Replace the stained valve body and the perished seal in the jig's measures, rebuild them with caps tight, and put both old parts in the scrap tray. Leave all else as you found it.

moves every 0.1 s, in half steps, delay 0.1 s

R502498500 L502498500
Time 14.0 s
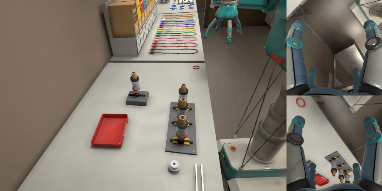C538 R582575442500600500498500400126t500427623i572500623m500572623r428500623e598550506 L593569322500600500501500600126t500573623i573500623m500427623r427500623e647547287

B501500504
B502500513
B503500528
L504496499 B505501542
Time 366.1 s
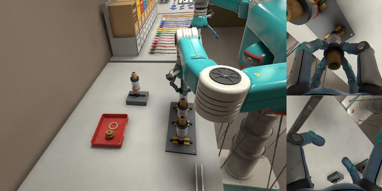C538 R564592475500600500480500402048t500469611i597500608m500531611r405500610e593552540 L531609394500600500403500524032t500522622i523500622m500477622r478500622e535557322

L502500498500610500500i472501485m501530482r527501484
L502500498500610500500i472501485m501530482r527501485
L502500500500612500500i472501485m501530482r527501485
L502500500500612500500
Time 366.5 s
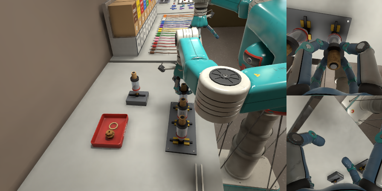C538 R564591475500600500480500402048t500469611i597500608m500531611r405500610e593552540 L532609394500600500450500587032t500522622i523500622m500477622r478500622e535558322

L500500500500610500500
L500500500500610500500
L500500500500610500500
L500500498500610500500
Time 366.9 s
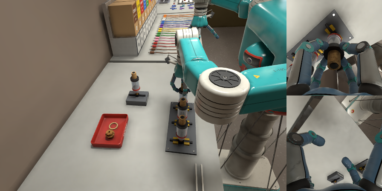C538 R564591475500600500480500402048t500469611i597500608m500531611r405500610e593552540 L532609394500600500529500596032t500522622i523500622m500477622r478500622e535559322

L500500498500610500500
L502500500500610500500
L502500500500610500500i472501485m501530482r527501485
L500500500500610500500i472501485m501530482r527501485
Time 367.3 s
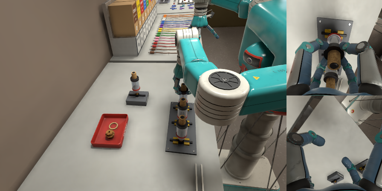C538 R564591475500600500480500402048t500469611i597500608m500531611r405500610e593552540 L532609394500600500589500546032t500522622i523500622m500477622r478500622e535560322

L500498498500610500500i472501485m501530482r527501485
L500498498500610500500i472501485m501530482r527501485
L500500500500610500500i472501485m501530482r527501485e500498498
L502500500500608500500i472501485m501530482r527501485
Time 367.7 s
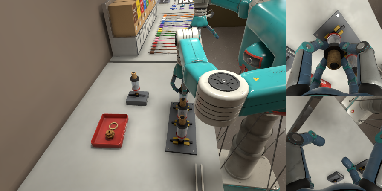C538 R564591475500600500480500402048t500469611i597500608m500531611r405500610e593551540 L532609394500600500594500467032t500522622i523500622m500477622r478500622e535560321

L502500500500598500500i472501485m501530482r527501485
L502500500500586500500i472501485m501530482r527501485
L502500498500572500500i472501485m501531482r527501485
L502500498500558500500i472501485m501530482r527501485
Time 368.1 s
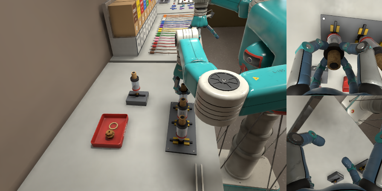C538 R564592475500600500480500402048t500469611i597500608m500531611r405500610e593551540 L532609394500600500552500415032t500522622i523500622m500477622r478500622e535560321

L502500500500544500500i472501485m501531482r527501485
L502500500500532500500i472501485m501531482r527501485
L502500500500516500500i472501485m501531482r527501485
Li472501485m501531482r527501485
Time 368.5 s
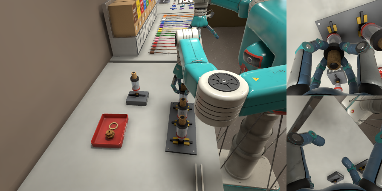C538 R564591475500600500480500402048t500469611i597500608m500531611r405500610e593551540 L532609394500600500524500403032t500522622i523500622m500477622r478500622e535560321

Li472501485m501531482r527501485
L502500500500500500500i472501485m501531481r527501485
Li472501485m501531481r527501485
Lt500483492i479501490m501524488r521501490
Lt500494498i492500498m500509497r508500498
Lt500501500i501500500m500499500r499500500
Lt500502500i502500500m500498500r498500500
Lt500503500i503500500m500497500r497500500
Lt500504500i503500500m500497500r497500500
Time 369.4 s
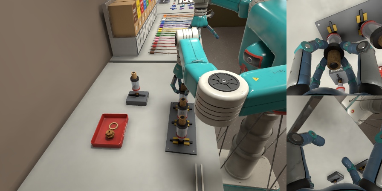C538 R564591475500600500480500402048t500469611i597500608m500531611r405500610e593551540 L532610394500600500523500403037t500525623i526500623m500474623r475500623e535560321

Lt500509500i508500500m500491500r491500500
hold
Li506500500
hold
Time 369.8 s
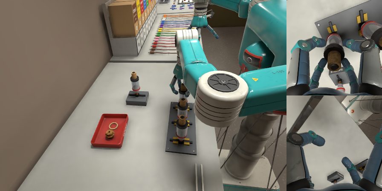C538 R564591475500600500480500402048t500469611i597500608m500531611r405500610e593551540 L532610394500600500524500403053t500533623i532500623m500467623r468500623e535560322

hold
hold
L502496498500498500500
L502496498500488500500
L502496500500478500500
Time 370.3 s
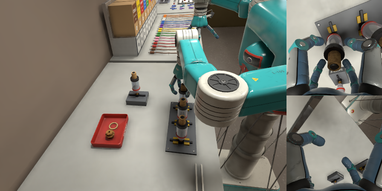C538 R564591475500600500480500402048t500469611i597500608m500531611r405500610e593551540 L532610394500600500525500403055t500534623i534500623m500465623r466500623e535560321

L502496500500464500500
L500496500500450500500
L500496498500436500500
L502496498500422500500
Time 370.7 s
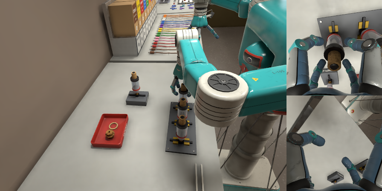C538 R564591475500600500480500402048t500469611i597500608m500531611r405500610e593551540 L531610394500600500554500416055t500534623i534500623m500465623r466500623e535560321

L504496501500408500500
L502496500500398500500
L500496500500394500500
L500496498500392500500
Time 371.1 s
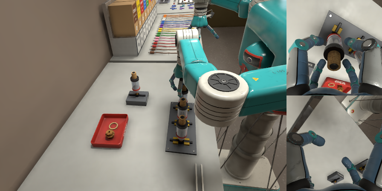C538 R564591475500600500480500402048t500469611i597500608m500531611r405500610e593551540 L532610394500600500595500470055t500534623i534500623m500465623r466500623e535560321

L500496498500390500500
L502498500500390500500e500492500
L502498500500392500500
L504496501500392500500
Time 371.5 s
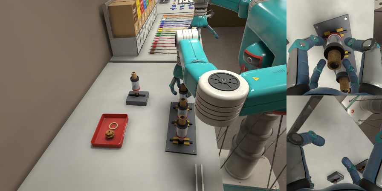C538 R564592475500600500480500402048t500469611i597500608m500531611r405500610e593551540 L531610394500600500588500548055t500534623i534500623m500465623r466500623e535559321

L504496501500392500500
L502498500500392500500
L502496500500390500500
L502496500500390500500
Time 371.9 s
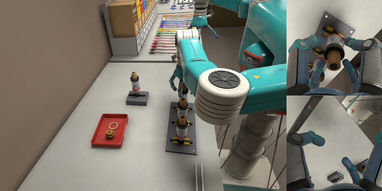C538 R564591475500600500480500402048t500469611i597500608m500531611r405500610e593551540 L532610394500600500526500597055t500534623i534500623m500465623r466500623e535559322

L502496500500392500500
L500496500500392500500
L502496500500392500500
L502496498500392500500
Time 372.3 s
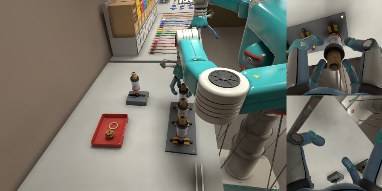C538 R564591475500600500480500402048t500469611i597500608m500531611r405500610e593551540 L531610394500600500448500586055t500534623i534500623m500465623r466500623e535558322

L502496498500392500500e500490500
L502496500498390500500
L502496500498390500500
L502496500500392500500
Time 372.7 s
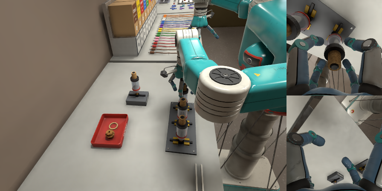C538 R564592475500600500480500402048t500469611i597500608m500531611r405500610e593552540 L532610394500600500402500521055t500534623i534500623m500465623r466500623e535557322

L502498498500392502500
L502496498500392500500
L500496500500402500500
L500496500500414500500
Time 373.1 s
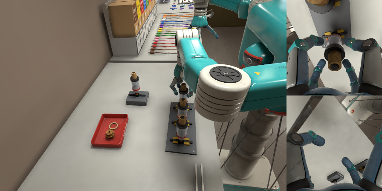C538 R564591475500600500480500402048t500469611i597500608m500531611r405500610e593552540 L532610394500600500416500445055t500534623i534500623m500465623r466500623e535556322

L502496500500430500500
L502496498500442500500
L502498498500456500500
L502498500500470500500
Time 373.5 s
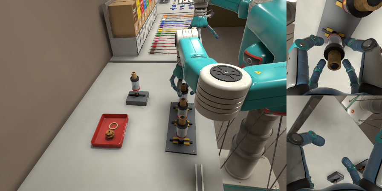C538 R564591475500600500480500402048t500469611i597500608m500531611r405500610e593552540 L532610394500600500452500412055t500534623i534500623m500465623r466500623e535556321

L502496500500484500500
L502496500
hold
hold
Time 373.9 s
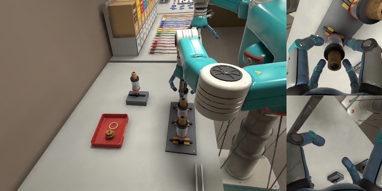C538 R564591475500600500480500402048t500469611i597500608m500531611r405500610e593552540 L532610394500600500462500408055t500534623i534500623m500465623r466500623e535556322

Lt500493500i492500500m500508500r507500500
Lt500489500i489500500m500512500r511500500
Lt500489500i489500500m500512500r511500500
Lt500495500i494500500m500506500r506500500
Lt500495498i491500497m500509497r509500497
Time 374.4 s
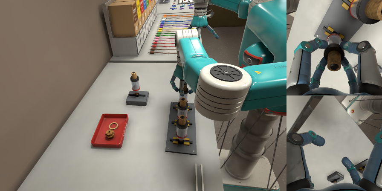C538 R564591475500600500480500402048t500469611i597500608m500531611r405500610e593552540 L532610394500600500461500408036t500524623i525500623m500475624r475500623e535556322

Lt500486493i480500490m500521489r520500490
Lt500479488i470500482m500531481r530500482
Lt500483491i475500486m500526486r525500486
Lt500487494i481500491m500520490r519500491
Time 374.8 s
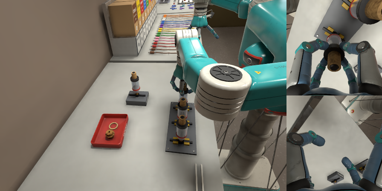C538 R564591475500600500480500402048t500469611i597500608m500531611r405500610e593552540 L532610394500600500461500408033t500523622i523500622m500477622r477500622e535556322

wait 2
L502496500500510500500
L502496500500524500500
L502496500500538500500
L502496500500550500500
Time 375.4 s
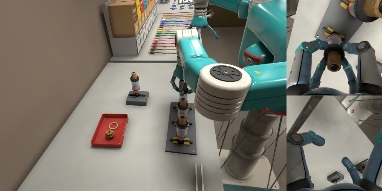C538 R564591475500600500480500402048t500469611i597500608m500531611r405500610e593552540 L532610394501600500451500413033t500523622i523500622m500477622r477500622e535556322

L500496498500564500500
L500496498500578500500
L502496498500592500500
L504496501500602500500
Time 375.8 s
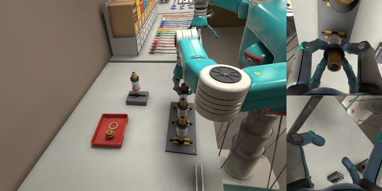C538 R564591475500600500480500402048t500469611i597500608m500531611r405500610e593552540 L531610394501600500414500448033t500523622i523500622m500477622r477500622e535557322

L504496501500608500500
L502496500502610500500
L502496498502608500500
L502496498500608500500
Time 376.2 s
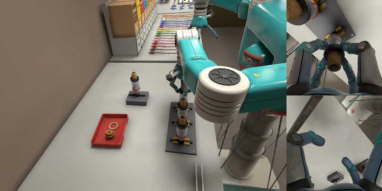C538 R564592475500600500480500402048t500469611i597500608m500531611r405500610e593552540 L532610394500600500403500525033t500523622i523500622m500477622r477500622e535558321

L502496500500610500500e500496500
L502496500500610500500
L502496500500608502500
L502496500500608500500
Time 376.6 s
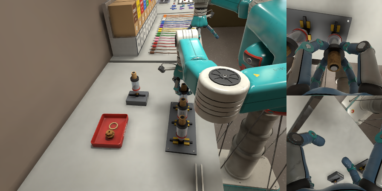C538 R564591475500600500480500402048t500469611i597500608m500531611r405500610e593552540 L532610394500600500451500587033t500523622i523500622m500477622r477500622e535558322

L502496500500610500500
L502496500500610500500
L502496498500608500500
L502496498500608500500
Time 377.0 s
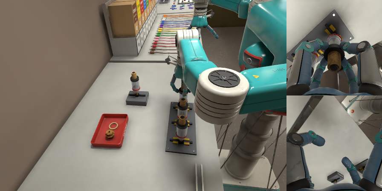C538 R564592475500600500480500402048t500469611i597500608m500531611r405500610e593552540 L532610394500600500529500596033t500523622i523500622m500477622r477500622e535559322

L502496498500610500500
L502496498500610500500
L502496498500608500500
L502496500500608500500
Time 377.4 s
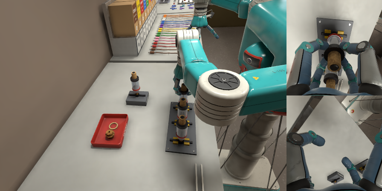C538 R564592475500600500480500402048t500469611i597500608m500531611r405500610e593552540 L532610394500600500589500545033t500523622i523500622m500477622r477500622e535560321

L500496500500610500500
L500496500500610500500
L500494500500608500500
L502494500500606500500
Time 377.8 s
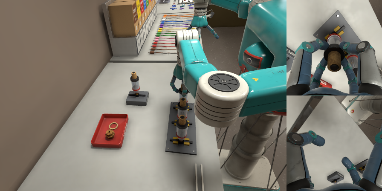C538 R564592475500600500480500402048t500469611i597500608m500531611r405500610e593552540 L532610394500600501594500467033t500523622i523500622m500477622r477500622e535560321

L502496500500598500500
L502496500500586500500
L502496500500572500500
L502496500500558502500
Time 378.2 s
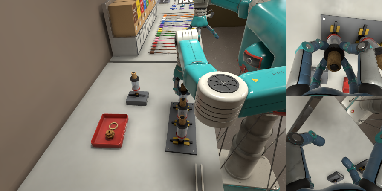C538 R564591475500600500480500402048t500469611i597500608m500531611r405500610e593552540 L532610394501600500552500415033t500523622i523500622m500477622r477500622e535561322

L502496498500544502500
L502496498500532500500
L500496498500516500500
hold
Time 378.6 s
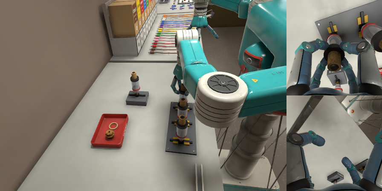C538 R564591475500600500480500402048t500469611i597500608m500531611r405500610e593552540 L532610394500600500524500403033t500523622i523500622m500477622r477500622e535561321

hold
L502496500
Lt500490496i486501494m499515494r515501494
Lt500497498i495500498m500505498r505500498
Lt500501500i501500500m500499500r499500500
Lt500502500i502500500m500498500r498500500
Lt500503500i503500500m500497500r497500500
Lt500504500i503500500m500496500r496500500
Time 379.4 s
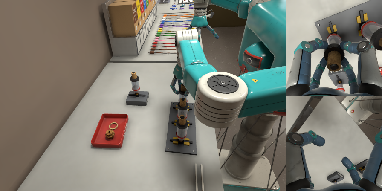C538 R564591475500600500480500402048t500469611i597500608m500531611r405500610e593552540 L531610394500600500524500403038t500525622i525500622m500474623r474500622e535561321

Lt500507500i508500500m500493500r493500500
Lt500507501i507500501m500493501r493500501
Li506500501
Lm500497500
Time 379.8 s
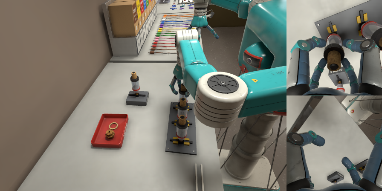C538 R564592475500600500480500402048t500469611i597500608m500531611r405500610e593552540 L531610394500600500524500403052t500533623i532500623m500467623r468500623e535561321

Lt500501500
Lt500501500r499500500
hold
L502496500500490500500
L502496500500476500500
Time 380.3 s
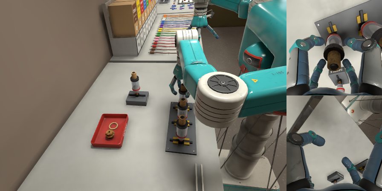C538 R564591475500600500480500402048t500469611i597500608m500531611r405500610e593552540 L532610394500600500527500404055t500534623i534500623m500466623r466500623e535561322

L502496500500462500500
L502496500500450500500
L502496498500436500500e500492498
L502496498500424500500
